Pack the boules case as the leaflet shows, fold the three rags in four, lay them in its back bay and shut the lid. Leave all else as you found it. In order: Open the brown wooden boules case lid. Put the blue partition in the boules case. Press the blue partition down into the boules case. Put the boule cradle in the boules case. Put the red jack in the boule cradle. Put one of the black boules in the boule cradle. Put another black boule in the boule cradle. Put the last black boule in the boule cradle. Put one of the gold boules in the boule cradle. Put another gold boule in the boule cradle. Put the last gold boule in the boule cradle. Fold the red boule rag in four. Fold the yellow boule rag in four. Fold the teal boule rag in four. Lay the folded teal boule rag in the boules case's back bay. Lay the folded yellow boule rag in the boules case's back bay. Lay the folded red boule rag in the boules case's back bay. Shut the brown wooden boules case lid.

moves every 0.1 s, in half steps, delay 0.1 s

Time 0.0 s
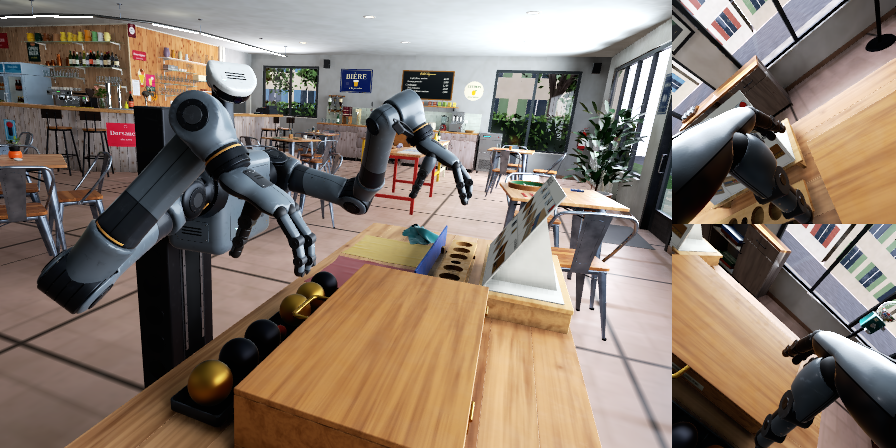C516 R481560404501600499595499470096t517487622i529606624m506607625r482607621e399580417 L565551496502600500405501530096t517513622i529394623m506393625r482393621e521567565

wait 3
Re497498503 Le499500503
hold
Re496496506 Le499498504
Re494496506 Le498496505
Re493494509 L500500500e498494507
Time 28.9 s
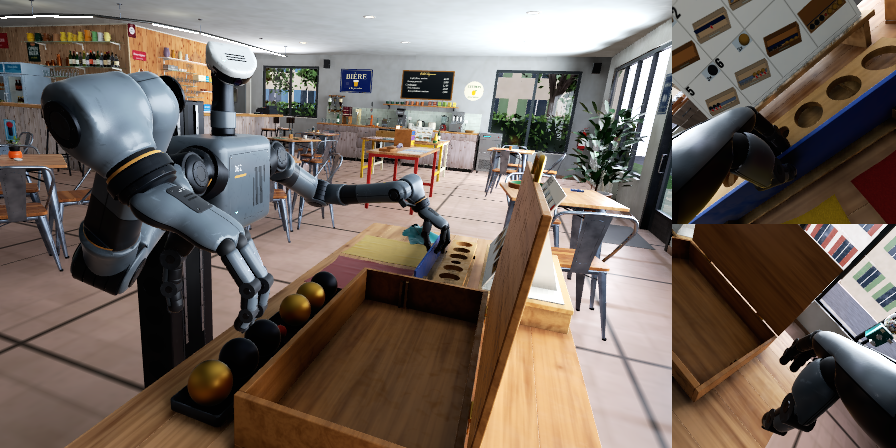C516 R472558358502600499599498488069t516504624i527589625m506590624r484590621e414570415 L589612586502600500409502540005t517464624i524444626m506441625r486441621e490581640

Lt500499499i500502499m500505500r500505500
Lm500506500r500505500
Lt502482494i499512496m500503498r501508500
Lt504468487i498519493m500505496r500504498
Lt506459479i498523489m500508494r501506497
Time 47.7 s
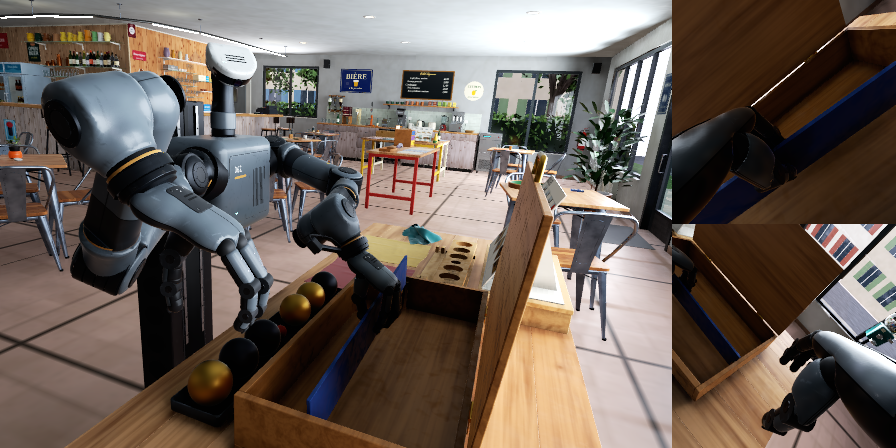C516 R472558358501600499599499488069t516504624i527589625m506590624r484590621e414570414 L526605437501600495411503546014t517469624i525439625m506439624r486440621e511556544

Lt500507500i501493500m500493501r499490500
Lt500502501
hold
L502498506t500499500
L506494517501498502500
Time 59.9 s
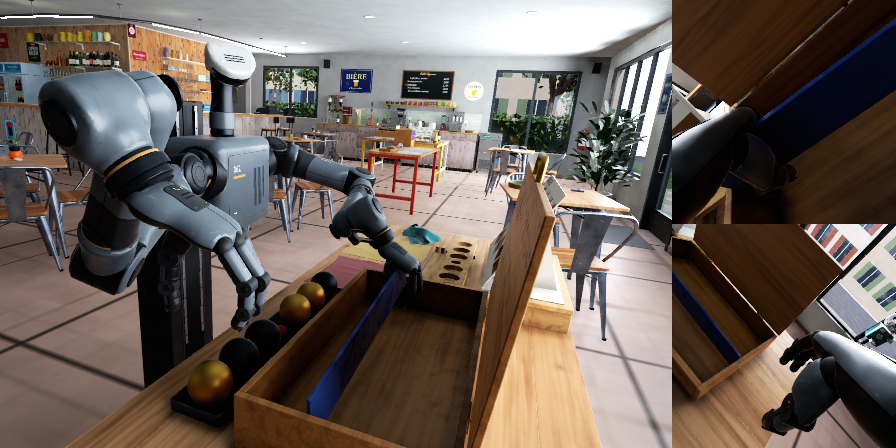C516 R471558358501600499599498488069t516504624i527589625m506590624r484590621e414570414 L547613486502600501408502540012t517468624i525439625m506439625r486439621e524562589

hold
hold
hold
L494544506
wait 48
R515508507500502500500i500499500m500499500r500499500e488504502
R524518515500506500500t500503500i500497500m500497500r500497500e474506505
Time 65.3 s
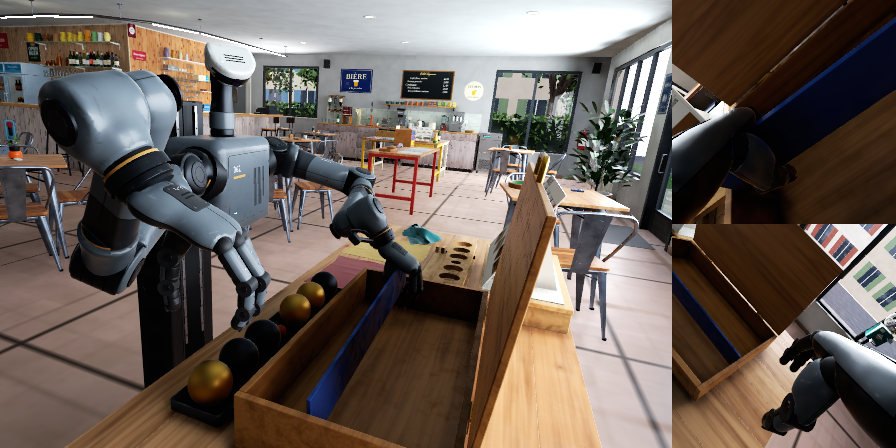C516 R472558359502600499599498487069t516504624i527589625m506590624r484589621e413570414 L546613486502600501408501540012t517468624i525439625m506439625r486439621e524562589

R535528526500508500500t501504500m500499500e462508507
R543534536500510500500t501513500i499493500m500497500r500495500e470518511
R549542542501510502500t500504500i500496500m500496500e486530514
R552544543501512502500t500508500i500494500m500496500r500495500e497534514
R553544547500512500500t499500500i500498500m500498500r500498500
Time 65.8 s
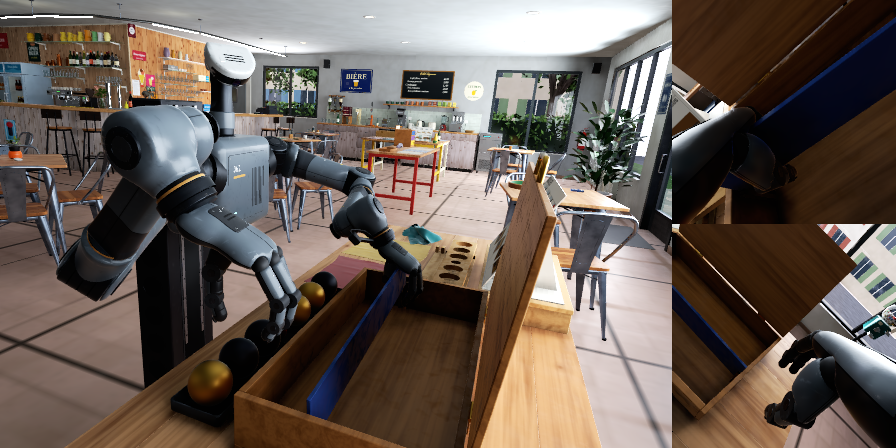C516 R482567368500600499597499478054t517513624i527582625m506585624r484583621e408575417 L546613486502600501408501540012t517468624i525439625m506439625r486439621e524562588

R553542547500512500500t500502500i500496500m500495500r500495500
R555542546500512500500t500501500i500497500
R559542547500512500500t500503500i500495500m500495500r500495500
R559542547500510500500t500504500m500495500r500496500
R556542543500510500500t500504500i500495500m500495500r500495500
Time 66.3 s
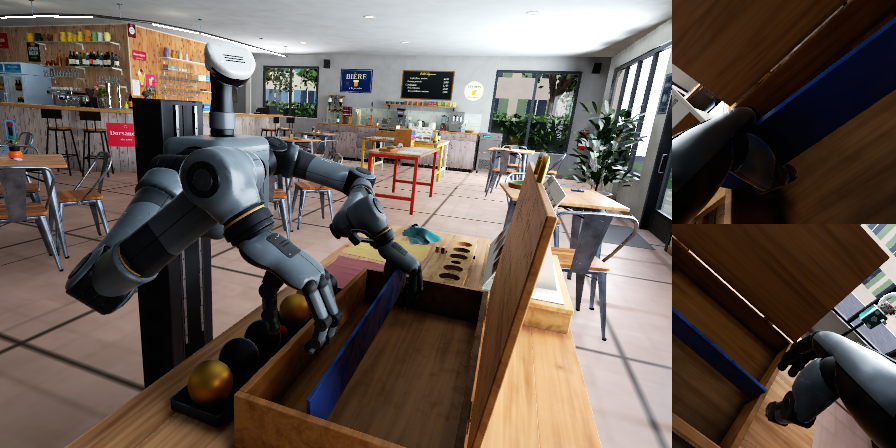C516 R496578381500600498594499467044t517517624i526576625m506578624r485577621e409582421 L546613486502600501408501540012t517468624i525439625m506439625r486439621e524562588

R546550539502512499500t500504500m500495500
R534554530500510500500m500499500r500496500
R522556520t501515497i499492499m500496499
R515558512t500503500i500497500m500496500r500497500
R508558505t500505499i500497500m500497500
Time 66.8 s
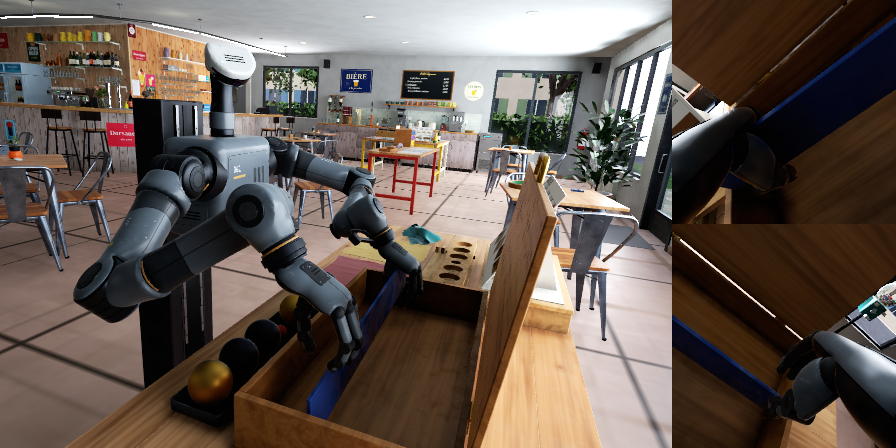C516 R504591388500600498592499461026t517528622i526569624m506572624r485571621e408588424 L546613486502600501408501540012t517468624i525439625m506439625r486439621e524562588

R504554501t500496501i500501501m500500501r500498500
R504546499t500499500i500499500
R506538498t500504499i500497499m500498499
R506530498t500499501i500499500m500499500
R506520498t500503500i500498500m500499500
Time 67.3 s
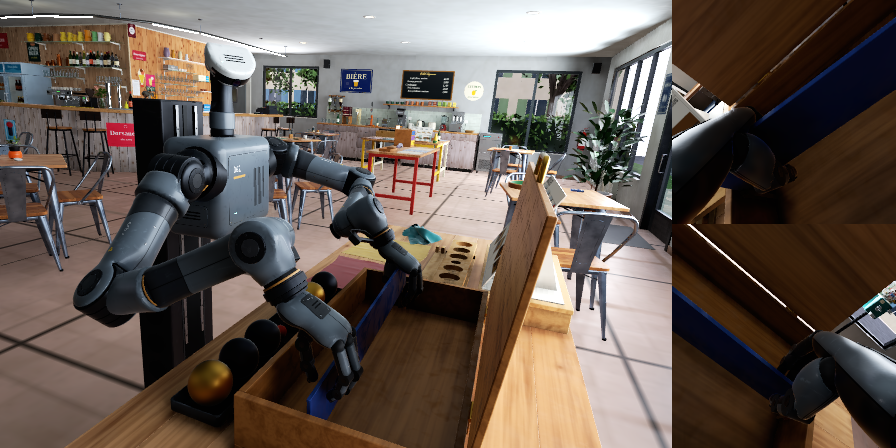C516 R504602389500600498592499461025t517528623i525567624m506570624r485570621e406592428 L547613486502600501408501540012t517468624i525439625m506439625r486439621e524562589

R506512498t500497501i500502501m500499501
hold
Rm500499500
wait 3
R506502498
R508504499
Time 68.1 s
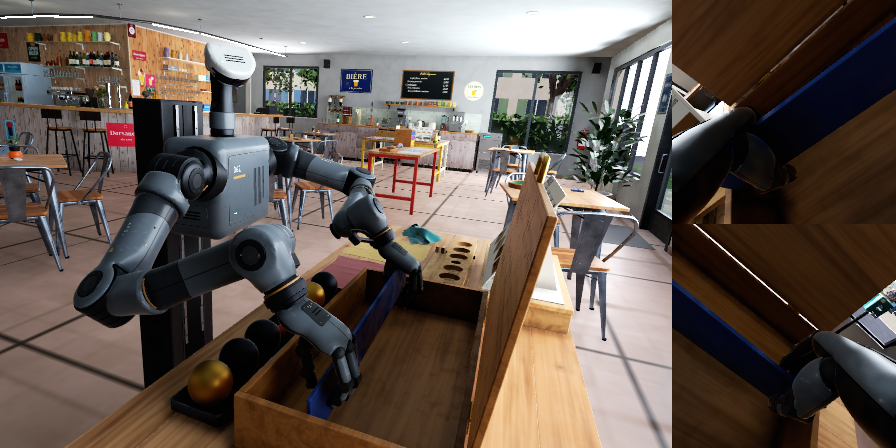C516 R504603388500600498592499461028t517525624i526569625m506569625r485570621e406592428 L546613486502600501408501540012t517468624i525439625m506439625r486439621e524562588

R508504499
hold
hold
Rt500502500i500497500m500498500r500499500
Rt500505500i499493500m500495500r500495500
Rt500505500m500495500
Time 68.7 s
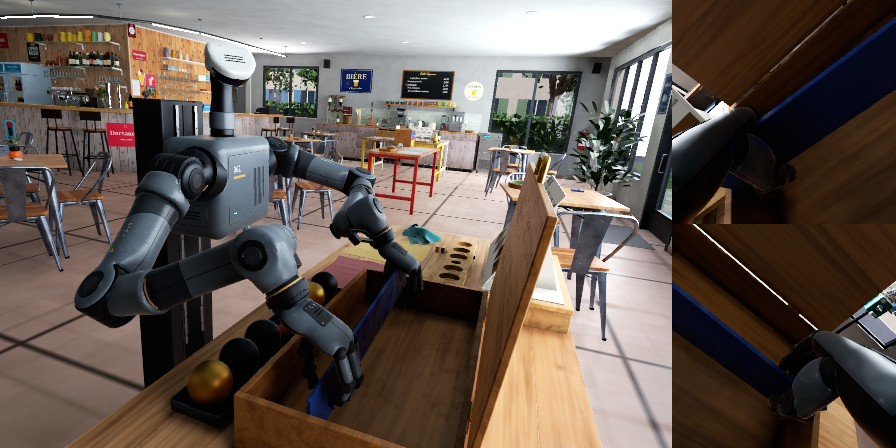C516 R505603388500600498592499461023t517527624i525566625m506567625r486568621e406592428 L546613486502600501408501540012t517468624i525439625m506439625r486439621e524562588

Rt500505500i499493500m500495500r500495500
Rt500504500i499493500m500495500r500495500
Rt500504500i499493499m500495500r500495500
Rt500505500i499492499m500495500r500495500
Rt500505500i500498500m500495500r500495500
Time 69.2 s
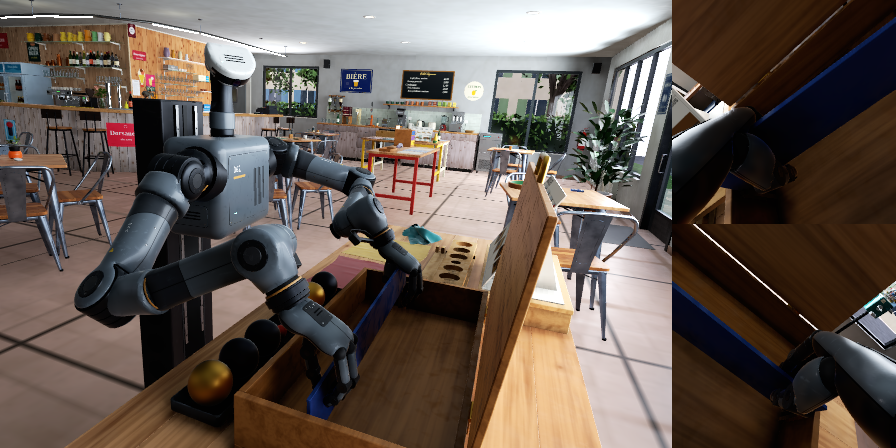C516 R505603388500600498592499461008t517534624i524557625m506559625r486560621e406592428 L547613486502600501408501540012t517468624i525439625m506439625r486439621e524562588

Rt500505500m500495500r500495500
Rt500505500i500499499m500494500r500495500
Rt500504498i499494498m500498499r501492500
Rt502518493i499486495m500495497r500497499
Rt504530485i498480491m500491494r500494497
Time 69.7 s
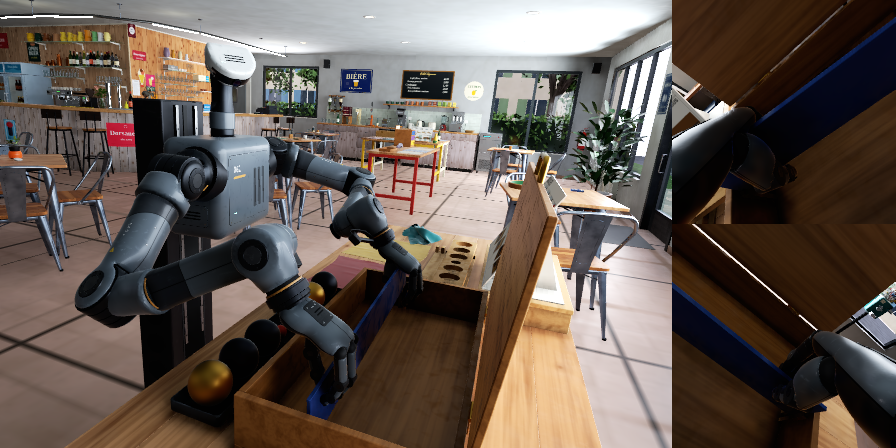C516 R505603388500600498592499461001t517537623i524555625m506555625r487555622e407592428 L547613486502600501408501540012t517468624i525439625m506439625r486439621e524562588

Rt505535481i498478489m500490494r501492496
Ri498478489m500490494r500494497
Rm500490495
hold
R502502499501502502500
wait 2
R502500499
R502498499
R504496499
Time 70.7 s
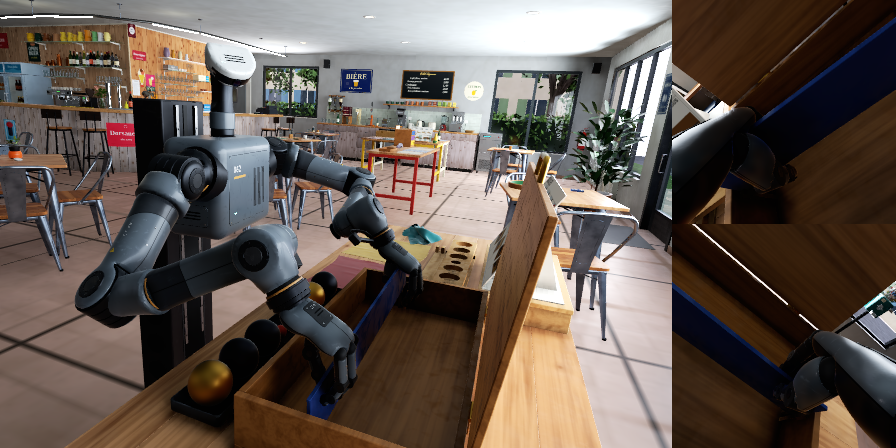C516 R505603388500600498592499461000t517539623i524554625m506555624r487555621e407592428 L547613486502600501408501540012t517468624i525439625m506439625r486439621e524562589

R504492499
R504488499500500500500
R506486500
R506482500
R506480500
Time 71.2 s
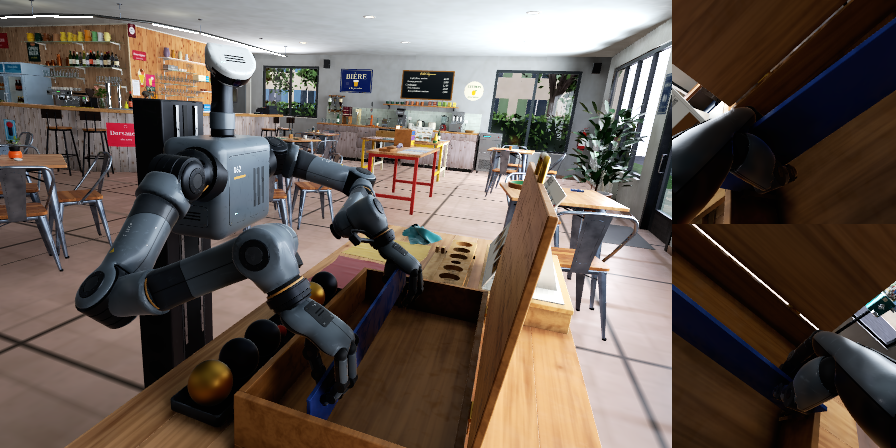C516 R505603388500600499592500461000t516538623i524554625m506555624r487555621e407592427 L547613486502600501408501540012t517468624i525439625m506439625r486439621e524562589

R506478500 L492542507
R506476500
R506474498
hold
hold
R506480500
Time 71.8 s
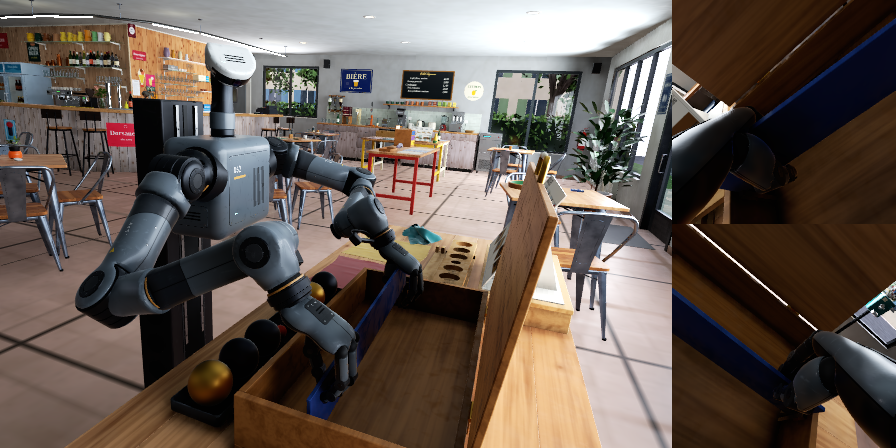C516 R505602388500600499592500461000t516538623i524554625m506554624r487554621e407591427 L547613486502600501408501540012t517468624i525439625m506439625r486439621e524562589

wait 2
R506482498 L494542506t500503500i500497500m500497500r500497500
R506484498 L495544504t500502500
R506486498 L497544503t500507500i501492500m500492500r499492500
R506490498 L499542504t500502500i500498500m500498500r500498500
R504490499 L499542504t500506500i501494500m500494500r499494500
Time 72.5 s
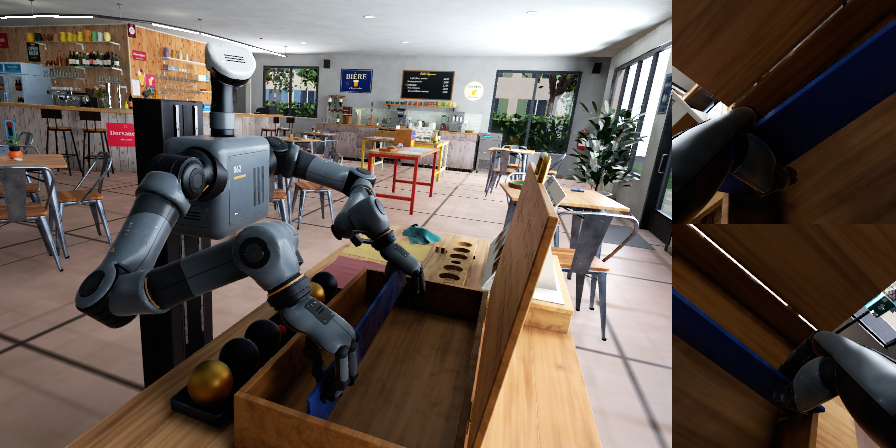C516 R505602388500600499592500461000t516537623i524554625m506554624r487554621e407592427 L547614485501600501408501540023t517473624i525433625m506433625r486433621e524562588

R504492499 L503540503t500502500i500498500m500499500r500499500
L506540504t500508500i501493500m500493500r499493500
L508538504t500504500i500499500m500499500r500499500
L510540503t500509500i501494500m500494500r499494500
L511540502t500504500i500498500m500498500r500498500
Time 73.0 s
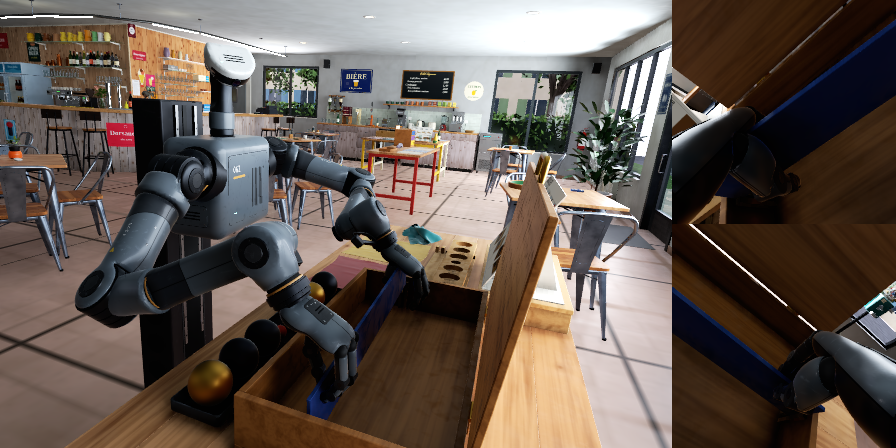C516 R505602388500600499592499461000t516538623i524554625m506554624r487554621e407592427 L548614484503600500409503541036t517481624i526428625m506428625r485428621e524563588

Lt500509499i501493500m500493500r499493500e497508499
R506492500 L510540505t501513499i501490500m500489500r499490500
Lt501519499i501485500m500485500r499486500
Lt501516499r499489500
Lt500510499
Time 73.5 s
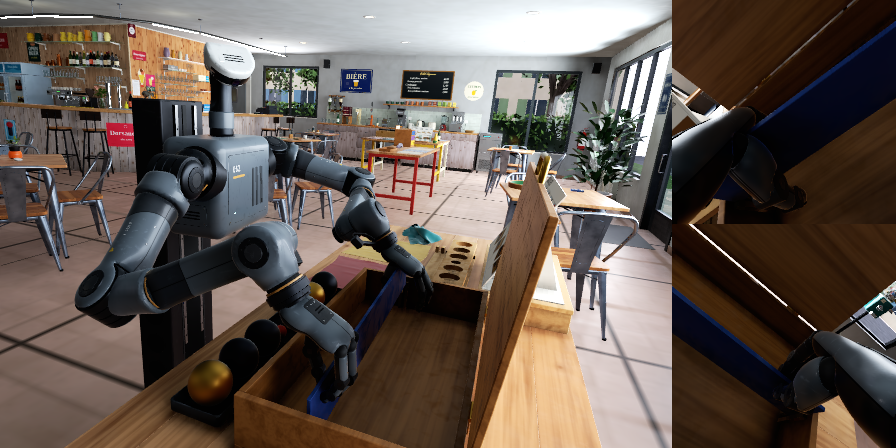C516 R505602388500600499592499461000t516538623i524554625m506554624r487554621e407592427 L549614484504600499409504541074t517502623i527412625m506412625r484412621e524562588

hold
Lt500499500
L508538505t500497501
L510538505t500495501
L513538506t500495501
L517538505t500494501
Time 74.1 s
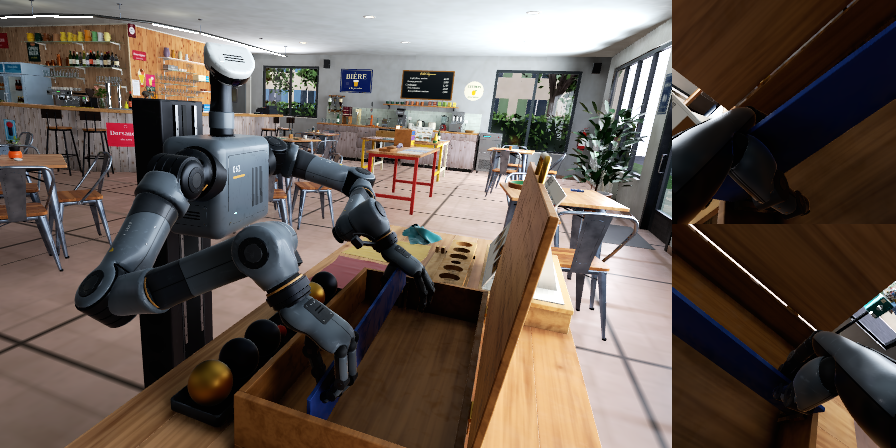C516 R505602388500600498592499461000t516538623i524554625m506554624r487554621e407592427 L549614484505600499409505541076t517502623i527410625m506410625r484410621e524562588

L518540504
L519540506t500495501
L519540506t500495500
hold
L519540506t500496500
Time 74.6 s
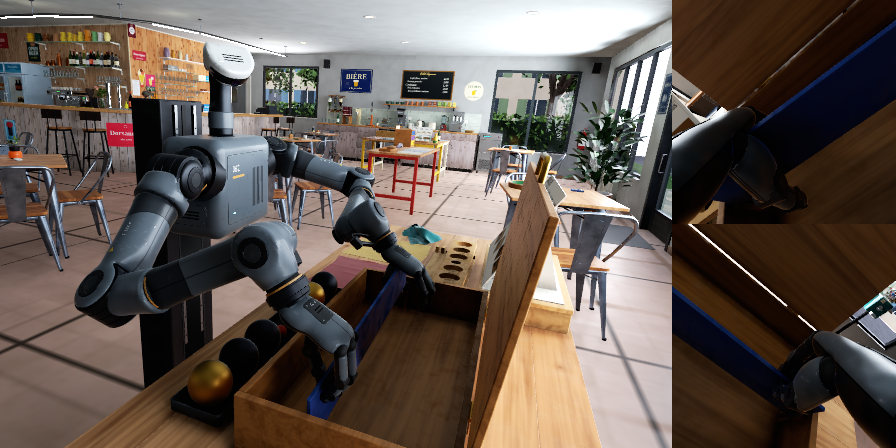C516 R505602388501600498592499461000t516538623i524554625m506555624r487555621e407592427 L549614484507600498409507542070t517497623i527410625m506410625r484410621e524562588

hold
hold
Lt500498501
hold
hold
hold
hold
hold
hold
hold
hold
Lt501498500
hold
hold
hold
hold
hold
hold
hold
Lt500499501
hold
hold
hold
Lt500497500
hold
Lt500497500
Lt500497500
hold
hold
hold
hold
Lt501499501
hold
hold
Lt500498500
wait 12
Lt501498500
hold
hold
hold
Lt500498501
hold
hold
hold
hold
hold
hold
Lt500497500
hold
hold
hold
hold
Lt500499500
hold
hold
hold
hold
hold
hold
hold
hold
hold
hold
hold
Lt500499501
hold
hold
hold
Lt501497500
Lt501496500
hold
hold
hold
hold
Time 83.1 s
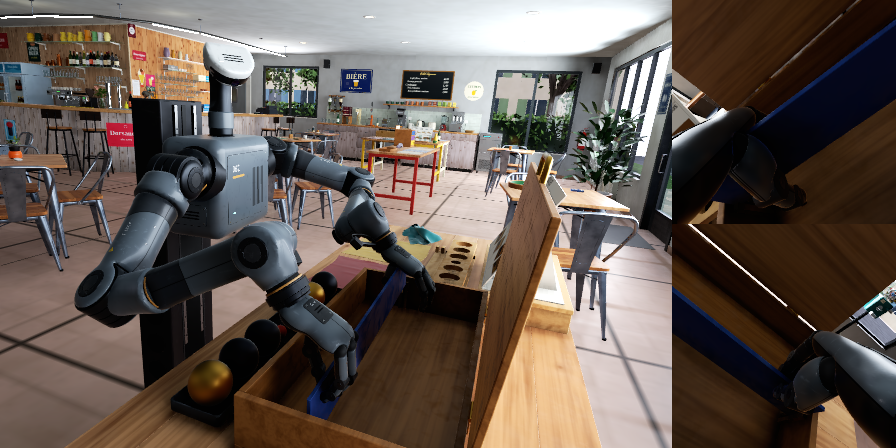C516 R505602388501600498592499461000t516538623i524554625m506555624r487555621e407592427 L550614484507600498410507542071t517497624i527410625m506410625r484410621e524562588

hold
hold
hold
hold
hold
Lt500499501
hold
Lt500499500
hold
Lt500497500
hold
hold
hold
hold
hold
hold
hold
hold
hold
hold
Lt501497501
hold
hold
hold
hold
hold
Lt500497500
hold
hold
hold
hold
hold
hold
hold
Lt501499500
hold
hold
hold
hold
hold
hold
Lt500499500
hold
hold
hold
hold
hold
Lt499498501
hold
hold
hold
hold
hold
Lt501497500
hold
Lt501497500
hold
hold
hold
Lt501498501
hold
hold
hold
hold
hold
hold
Lt500497500
hold
hold
hold
hold
hold
hold
Lt500499500
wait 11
Lt500498501
hold
hold
hold
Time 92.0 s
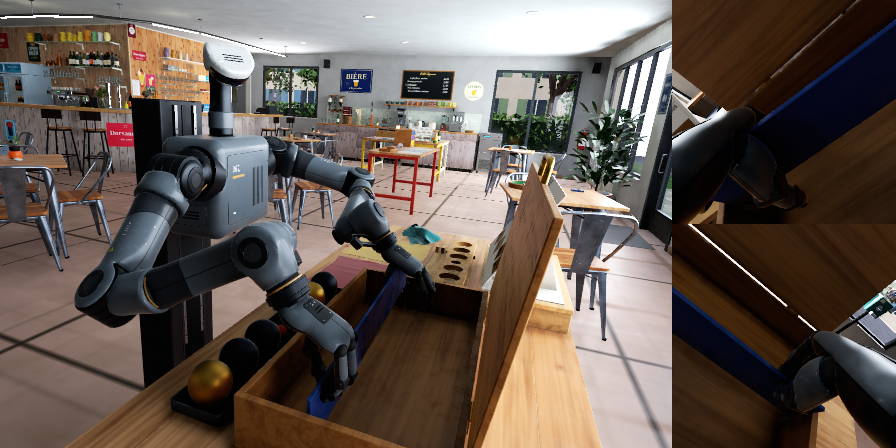C516 R505602388501600498592499461000t516538623i524554625m506555624r487555621e407592427 L550614484507600498410507542070t517496624i527410625m506410625r484410621e524562588

hold
Lt501497500
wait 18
Lt500499501
hold
hold
hold
Lt500496500
hold
hold
hold
Lt500502500i500498500m500499500
Lt500511500i501487497m500492499r500497499
Lt500523495i503473490m500483496r499487497
Lt501531487i503470487m500468488r498477493
Lt501526484i503475486m500469485r497467486
Li502485490
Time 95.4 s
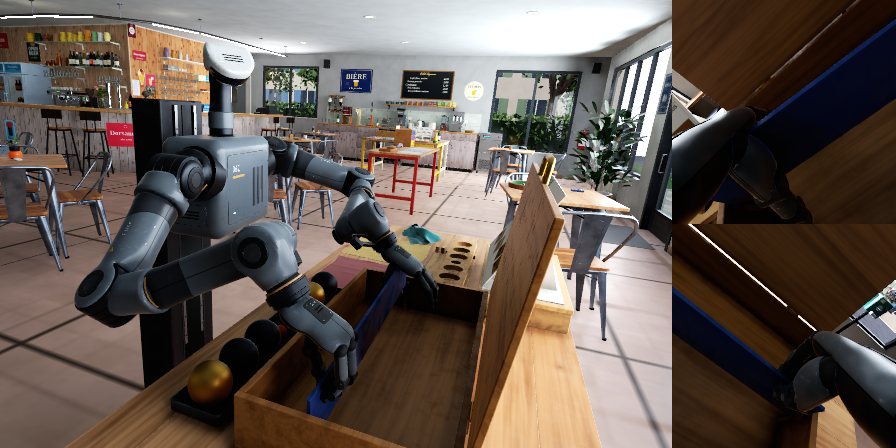C516 R505602388501600498592499461000t516538623i524554625m506555624r487555621e407592427 L550614484507600498410507542096t517522617i531381614m506385617r482392617e524562588

Lt500515488m500490493r499487493
Lt500515487r499493495
Lt501507490
hold
hold
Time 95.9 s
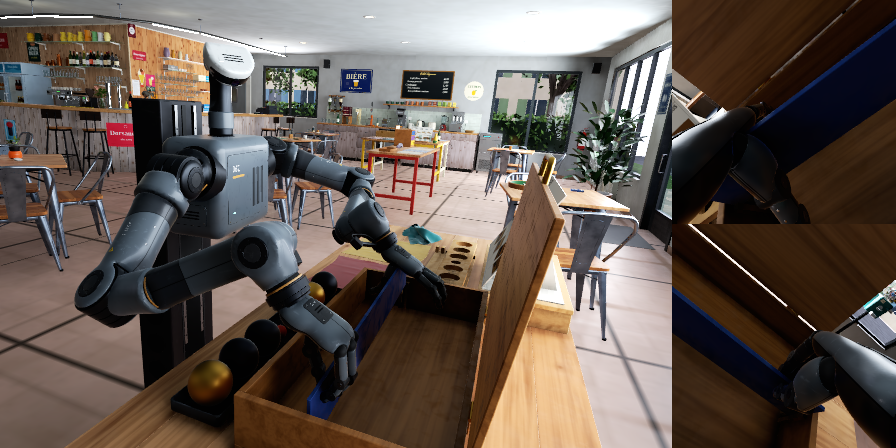C516 R505602388501600498592499461000t516538623i524554625m506555624r487555621e407592427 L550614484507600498410507542096t517536607i532370606m506369608r480370604e524562588

L520542508
L522546507
L524550506t500503495
L523552504t500504495
R510506498 L510508498501500502500t500503495i500501500r500500501
L510508498501500502500
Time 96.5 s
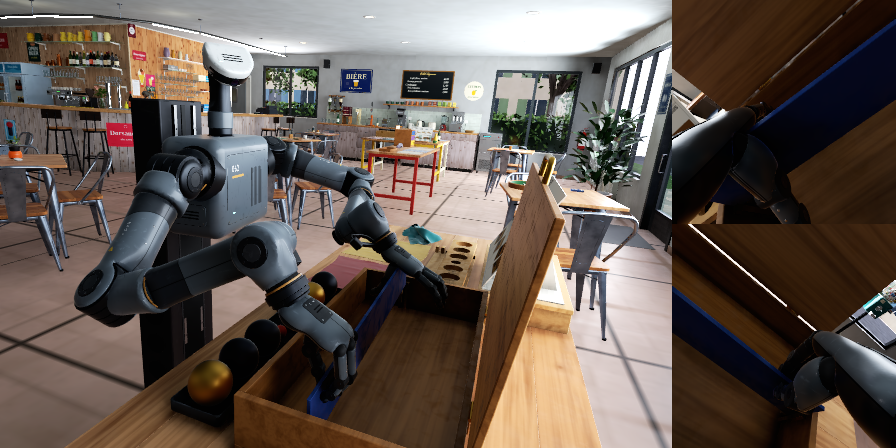C516 R505602388501600498592498461000t516538623i524554625m506554624r487554621e407592427 L550614484509600497410510543096t517537606i532371607m506369608r480369604e524562588

hold
R506504498t506536482m500492496r500496499 L508510499r500501500
hold
R506504500 Lt500504495i500499500r500500499
Lt500505494r500499499
R506502500 L508512499
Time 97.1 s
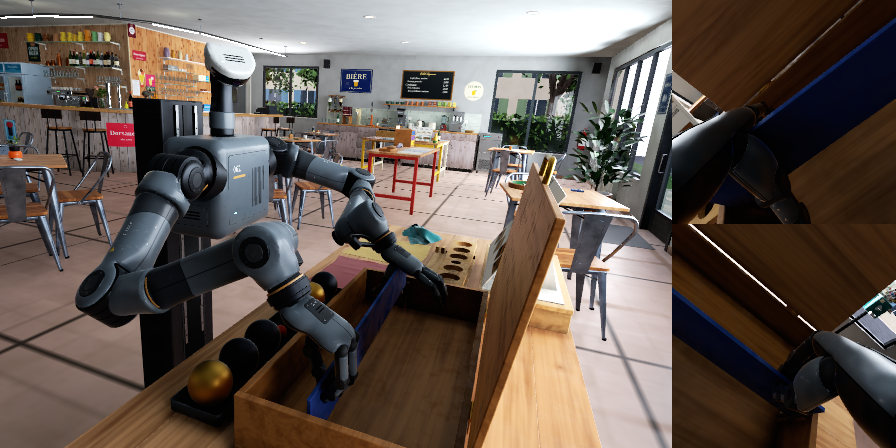C516 R505602388500600498592499461000t516537623i524553625m506554624r487554621e407592427 L550614483509599497411510544096t517537606i532370606m506369608r480370604e524563589

R506498500
R506496500 L508514499
R506494500 L508516499
R506492500
R506490498t507536481i498480491r500495498 L508516499
R504486501 L508518499
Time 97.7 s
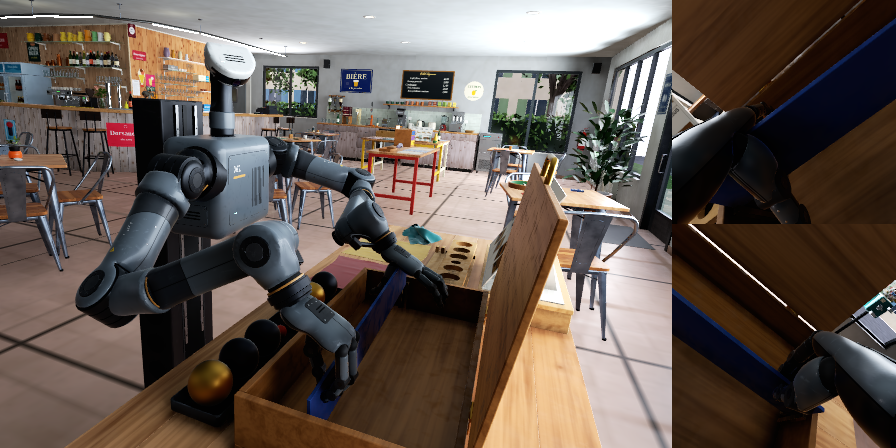C516 R505602388500600498592499461000t516537623i524554625m506554624r487554621e407591427 L550614483509599496410510543096t517537606i532370606m506369608r480369604e524563589

R504484501
R505482502t506535482i498478489m500490495r501493497 L509520501
R505482502
R505482502
R505484502
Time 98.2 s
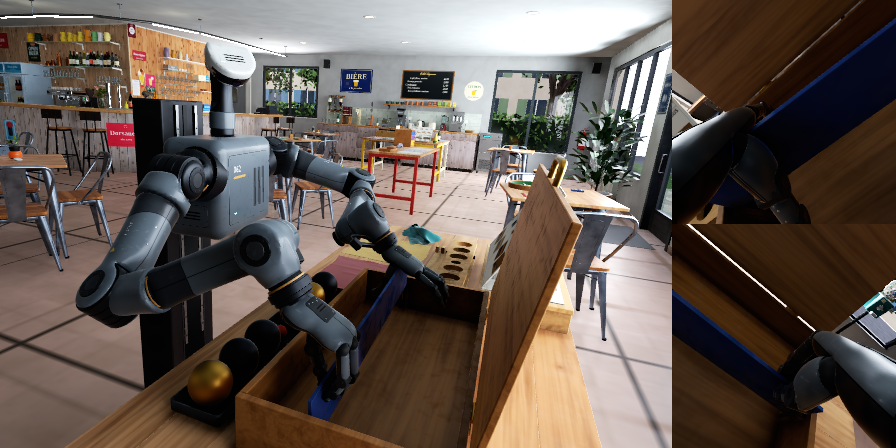C516 R506601388500600499592499461000t516538623i524554625m506555625r487555622e408591427 L550614483509599496411510544096t517537606i532370606m506369608r480369604e524563589

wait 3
L506520506t499503496
hold
hold
L506522504
hold
hold
R503486503500500500500 L506524504
hold
hold
L506526504
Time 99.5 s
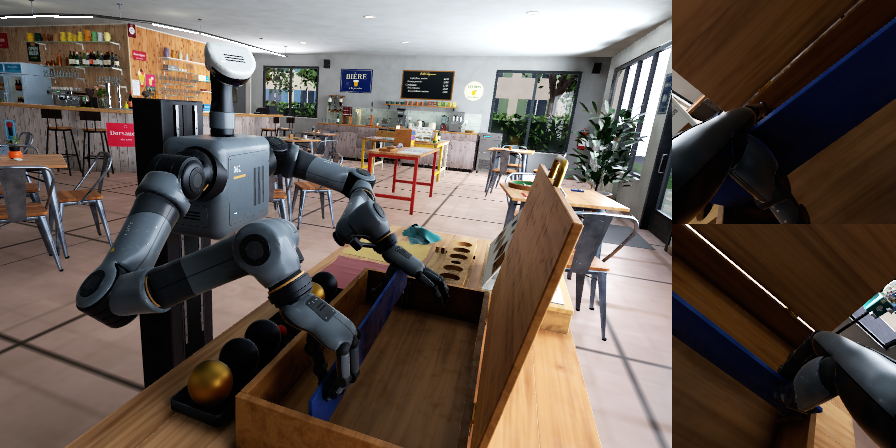C516 R506601388501600499592499461000t515538623i524554625m506555625r487555622e408591427 L550614483509600497411510544096t517537606i532370606m506369608r480369604e524563588

Lt500503496
hold
L504528505
hold
L504530505
hold
hold
R503488503
L506532504
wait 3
L504534505
hold
hold
L504536505
L505536507
L505538507
hold
L506538506
Lt500502497
hold
hold
R503492503 L506534506
R503496503 L506530506
R503500503 L506528506
R503502503 L506524506t501502497
R503506501 L506520504
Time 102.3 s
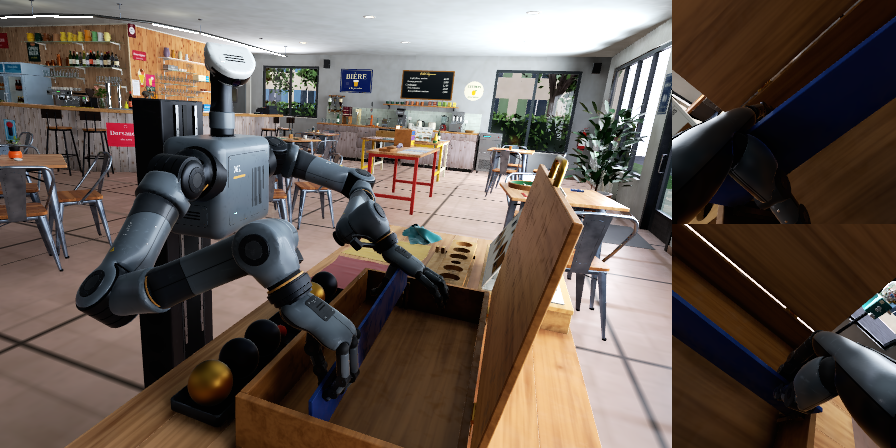C516 R506601388501600498592498461000t515538623i524554625m506555625r487555622e408591427 L550614483509600497411509544096t517537606i532370606m506369608r480369604e524563588

R503508501 L506516504
R503510501 L506512504t500502497
R504514501 L506508504
Lt499502497
hold
hold
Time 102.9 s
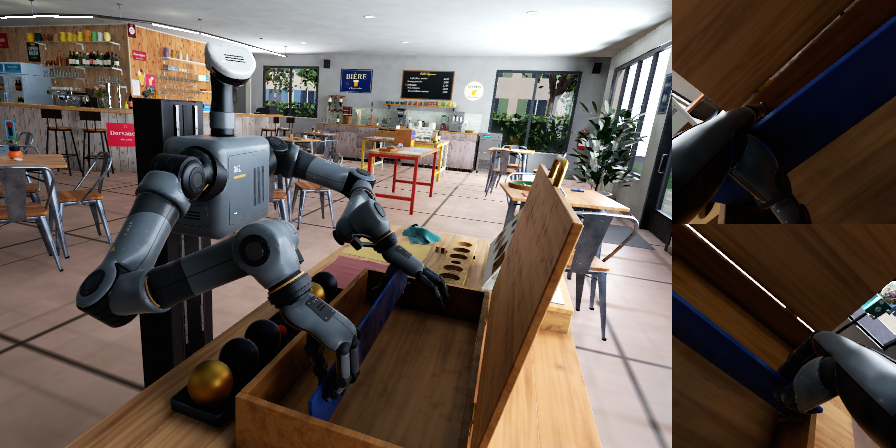C516 R506601388501600498592498461000t515538623i524554625m506554625r487554621e407591427 L550614483508600498410508543096t517537606i532370606m506369608r480369604e524563588

Rt503519493i499489496m500495498r500497499 L506494504t499499500i500501501r501505504
Rt500501500i500499500m500499500r500499500 L506478504499496504500t499495504i500504502m500502501r501506505e504484505
Rt500499500i500501500m500501500r500501500 L507454502500496506500t499487509i500508505m500504502e507472502
Rt500499500i500502500m500502500r500502500 L506434498501496508500t500484510i500509505m500505502e508464499
Rt501500499i500503500m500503500r500503500 L501420497501496508500t500479512i500511506m500506503
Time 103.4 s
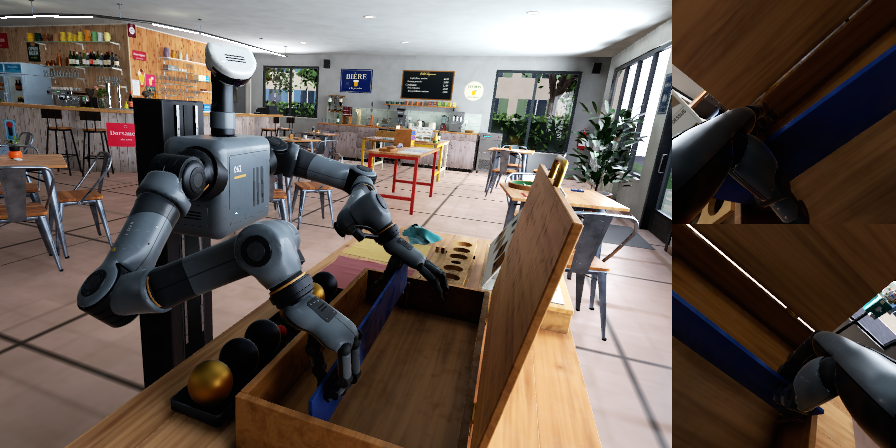C516 R507602388501600498592499461005t515534624i524555625m506555625r487555621e408592427 L551605484505600499409505541096t516526614i531378611m506373609r480375609e525558588

R497506499t501500499i500503500m500504500r500504500 L495414498503496508500t500481509i500511506m500508505r500504504
R497506499t501495499i501509500m500508500r499508500 L493416498503496508500t500482507i500510506m500508505
R497510499t502498500i500504500m500503500r500504500 L490426495503496508500t501515494i501493499m500499502
R500516500t501494500i501507499m500506500r499507500 L480444486t501511496i500496501m500501504r501506504
R500522500t501498500i500503499m500502500r500503499 L467460478501498502500t500507497i500503504m500507507r501508505e501474474
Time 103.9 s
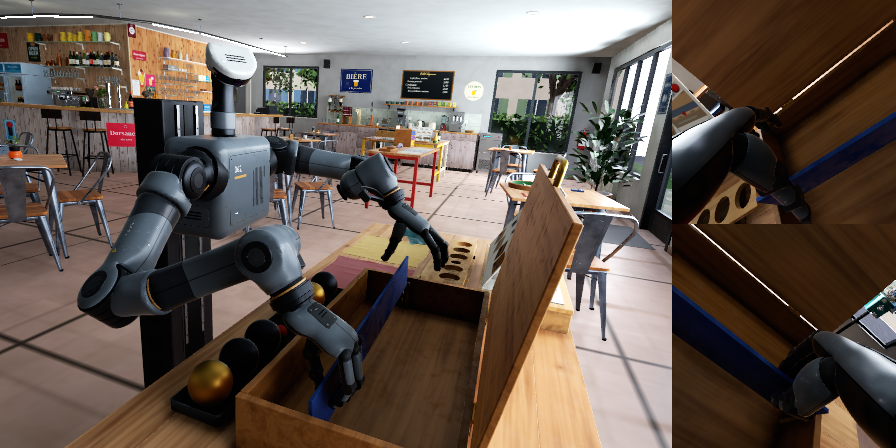C516 R506604388500600499592499461016t516530623i525562625m506562625r486563622e407592428 L548586483499600500408499538096t517519619i530381616m506378615r481380613e526550584

R500524500t500496500i501505500m500505500r500505499 L450478467t500497501i499511507m500511508r501511507
R497524499t500498500 L439492460t500494503i499508505m500512507r501507504
R497524499r500502500 L432500454i499508504m500505503r501505503
R498524501 L434502454t500498501i499507503m500506502r501505502
R499524503 L434502452t500495502m500505501r500505501
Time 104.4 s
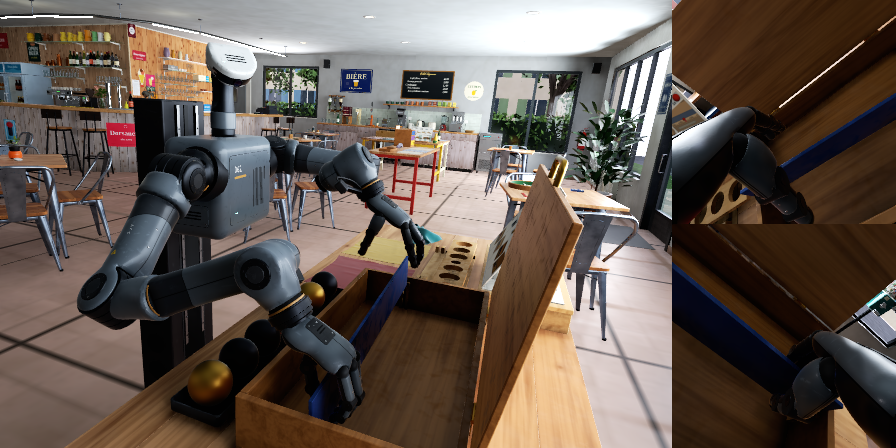C516 R506611388500600499592499461024t516526623i525567625m506567625r486567621e406594430 L532583472499600500407499538096t517514622i529395624m506392624r482392620e525548572

R499524503t500501501m500499500r500499500 L431502450t500493502i499506501m500507501r501507501
R500524500 L430500453t500490502i500504500m500505500
R500522500t500501500 L429500458t500492501i500505500m500506500r501507500e480492445
R500520500 L429500458t500494500i500505499r501510500e479482448
R501516502i500499500 L431502457t499496500i500504498m500507500r501506500e478462444
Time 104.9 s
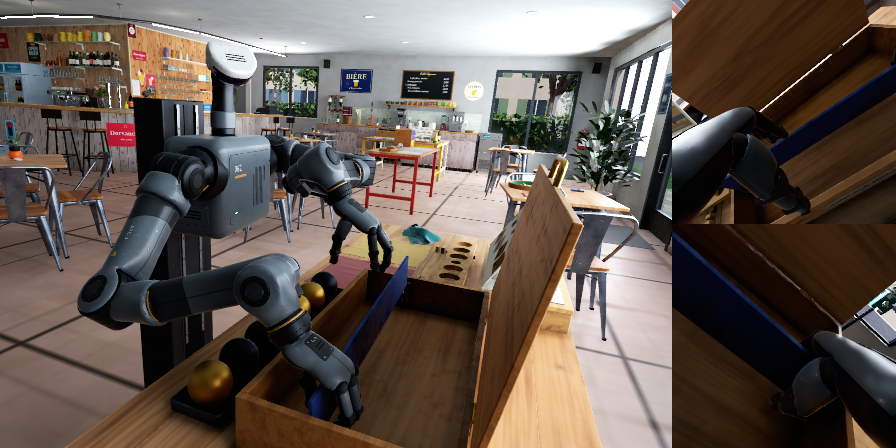C516 R506617388500600499592499461022t517528624i525567625m506566625r486566621e405595432 L514583459499600500407499538082t517502624i528407627m506401625r483403621e520546557

R500510500 L435502455t499496500m500510500r500505500e475448449
R500506500 L438500457t500495500i500504499m500506500r500504500e472454451
L445502465t500496500m500505500r500504500e471478455
L453502470t500496500i500504500m500505500r500505500e474484463
L467502478t500496500i500503500m500505500r500505500e480484473
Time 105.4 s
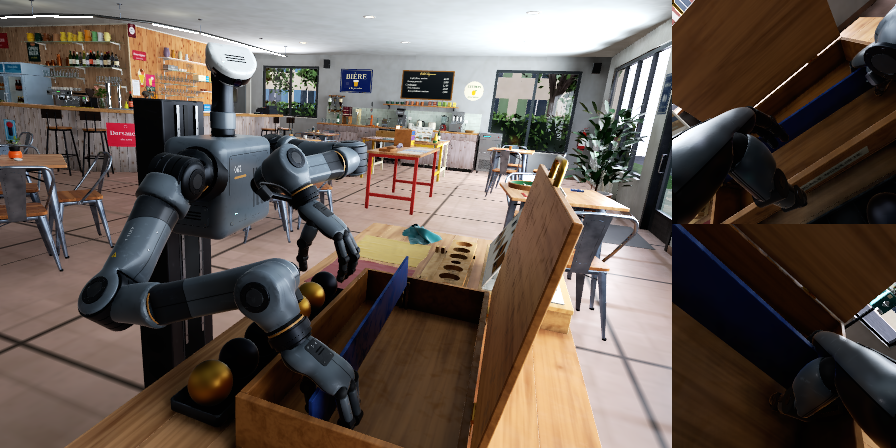C516 R506618388500600499592499461022t517527623i525566625m506566625r486566621e405596432 L498584449499600501407499538067t517496624i527413625m506412625r484411621e512537544

L477500485t500496500e484490480
L490498491t500497500r500502500e492498490
L497498497t500488500i500507500m500504500e499506498
Lt500498500i500501500m500501500e499502498
Lt500501500i500498500m500499500
